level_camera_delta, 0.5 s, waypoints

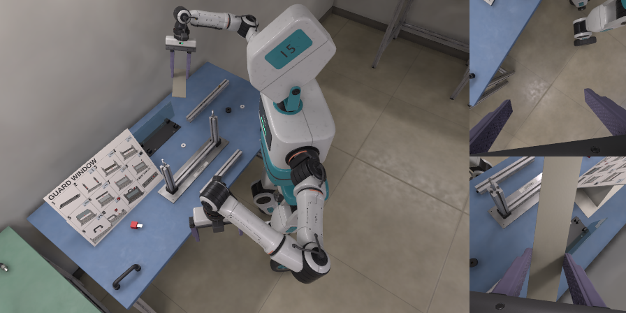R -261 1025 1169, -14 93 -35, -98 -17 -7, 55. L -61 1014 405, 0 100 0, 99 0 14, 128. Base. Camera 2116, -1 82 57, 100 1 0

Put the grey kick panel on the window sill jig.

R490500350481443543490 L500500500500500500500 B500500500
